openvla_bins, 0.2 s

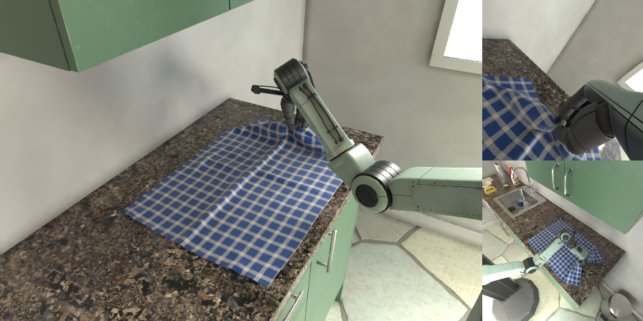R 158 -110 1206, 4 78 63, 34 -60 72, 0, tips 21 54 145, 28 72 150, 6 67 148, -16 66 145. Camera 681, -3 -82 -57

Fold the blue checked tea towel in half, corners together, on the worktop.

125 127 122 130 127 127 0 128 128 128 127 127 128 128 128 128 128 128 128
